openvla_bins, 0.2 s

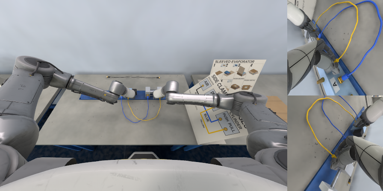R 138 15 812, 31 15 94, -95 16 28, 0, tips 18 40 122, 19 63 123, 7 49 67, -11 46 60. L -130 14 814, -31 15 94, -95 -15 -29, 0, tips 18 -40 123, 19 -63 123, 7 -48 68, -11 -46 60. Base. Head 0 53. Camera 712, 0 -59 -80

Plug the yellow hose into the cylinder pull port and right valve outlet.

128 128 128 128 128 128 0 127 124 131 127 131 132 128 128 128 128 128 128 128 128 128 128 128 128 1 127 132 131 127 125 131 128 128 128 128 128 128 128 128 128 128 128
